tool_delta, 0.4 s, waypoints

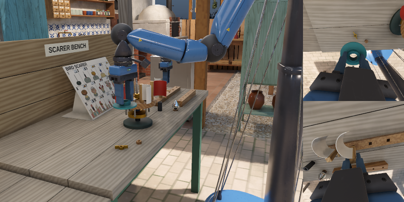R 87 351 1682, 0 100 0, 40 0 92, 19. L -99 259 941, 0 100 0, 60 0 80, 40. Base. Camera 464, 0 27 96, 100 2 0

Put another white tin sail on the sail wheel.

R502495423500500500489 L500500500500500499490 B500499500
